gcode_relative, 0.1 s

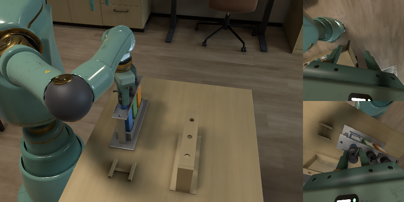R 342 -261 178, 0 0 -100, -20 98 0, 31. L 331 237 293, -7 11 -99, 86 51 0, 68. Base. Camera 265 -966 776, 18 73 -66, 97 -24 0

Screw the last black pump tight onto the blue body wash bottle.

T1 G91 G1 X0.7 Y-0.7 Z-2.5 A0.0 B0.0 C0.0 S0.0
